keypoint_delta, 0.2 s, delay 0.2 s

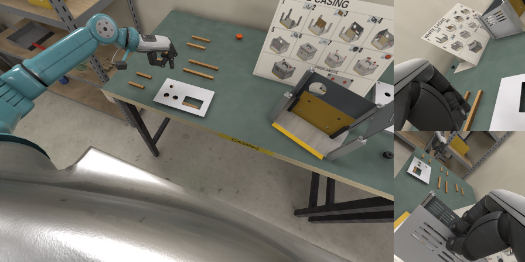R 492 306 252, -15 98 14, -69 -21 69, 0, tips 16 40 124, 22 52 126, 5 53 125. L -90 427 488, 29 95 12, -88 31 -35, 0, tips 21 -44 80, 18 -48 125, 6 -43 74. Base. Head 23 62. Camera 1406, 0 88 48, 100 0 0

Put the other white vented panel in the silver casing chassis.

R500512500t502513495i498490496m500494497 L500500500t500500500i500499500m500500500 B500500500
